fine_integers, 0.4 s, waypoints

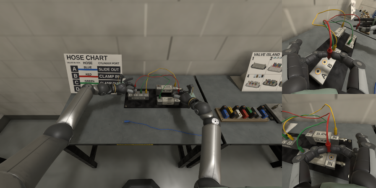R 676 -271 117, 89 24 -39, 25 -97 -3, 6, tips 0 -14 129, 23 77 145, 0 10 131, -23 78 145. L 724 22 123, 41 -84 -35, -87 -47 11, 6, tips 0 14 129, 23 -77 145, 0 -10 131, -23 -89 140. Base. Camera 134 -2 721, 66 -2 -75, -3 -100 0
67569,-27085,11721,-24804,-2867,-16279,642,0,-1385,12868,2303,7744,14541,0,1027,13107,-2303,7791,14509,72360,2160,12274,18845,-10302,12179,640,0,1376,12869,2303,-7735,14477,0,-1034,13088,-2303,-8880,14019,0,0,0

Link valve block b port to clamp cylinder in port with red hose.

67498,-27364,9578,-24367,-3074,-17153,0,0,-648,12446,2303,7735,14548,0,-85,12490,-2303,7810,14469,73101,1932,10149,18698,-10738,13105,0,0,616,12400,2303,-7742,14470,0,114,12403,-2303,-8881,13940,3,0,0
